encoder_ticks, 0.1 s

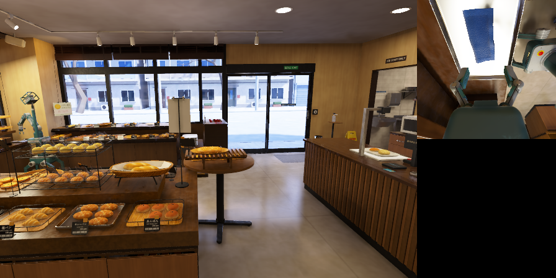R joints 29 41 86 0 52 64, 526 -279 868, 1 0 -100, -100 5 -1, 60. Base. Camera -2960 4516 1606, -7 -98 -20, -100 7 -2
2378,2517,3030,2051,2639,2774,60,0,0,2048

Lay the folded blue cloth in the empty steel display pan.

done
